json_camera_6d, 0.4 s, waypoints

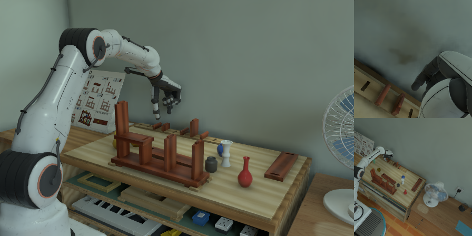R -60 -24 1422, 3 95 31, 53 -28 80, 43, tips 21 22 177, 21 111 178, 9 62 105, -14 57 94, -30 55 85. Base. Camera 475, 0 -96 -28
{"arm": {"position": [-0.060, -0.024, 1.422], "rotation": [-0.847, -0.144, 0.512, 0.531, -0.276, 0.801], "gripper": 0.043, "thumb": [0.021, 0.022, 0.177], "index": [0.021, 0.111, 0.178], "middle": [0.009, 0.062, 0.105], "ring": [-0.014, 0.057, 0.094], "little": [-0.030, 0.055, 0.085]}, "base": [0.000, 0.000, 0.000]}

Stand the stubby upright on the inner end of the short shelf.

{"arm": {"position": [-0.055, -0.001, 1.441], "rotation": [-0.846, -0.147, 0.512, 0.532, -0.292, 0.795], "gripper": 0.044, "thumb": [0.021, 0.022, 0.177], "index": [0.021, 0.111, 0.178], "middle": [0.009, 0.062, 0.105], "ring": [-0.014, 0.057, 0.094], "little": [-0.030, 0.055, 0.084]}, "base": [0.000, 0.000, 0.000]}
